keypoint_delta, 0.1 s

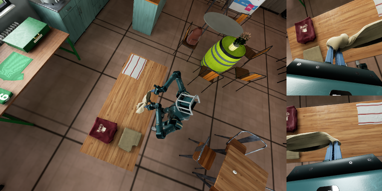R 329 1416 598, -49 85 20, 24 -9 97, 3. L 248 1414 387, -50 85 19, 71 28 64, 8. Base. Camera 2724, 14 93 35, 99 -15 0

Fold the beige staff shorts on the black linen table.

R501500501500500506498501497 L501500500495498497502501503 B500520500
